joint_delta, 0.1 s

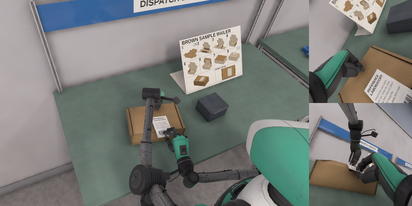R joints 18 18 -65 105 102 81 -76, 468 -22 961, 89 -6 -44, 40 -35 85, 3, tips 16 39 123, 23 55 125, 7 59 126, -10 42 60, -22 40 55. L joints 61 -1 -41 60 42 -70 -10, 611 -69 975, 0 -1 -100, -68 73 0, 0, tips 11 -54 120, 19 -41 121, 2 -54 126, -13 -51 122, -28 -53 109. Torso joints 312. Base. Camera 30 397 1834, 53 -41 -74, -54 -84 7

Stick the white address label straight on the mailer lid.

R504500499497493500504497t500506498i499497499m499496498r500500499l501500499 L500499500493501502497500t506484492i501506497m503510495r500500500l500499500 B500500500
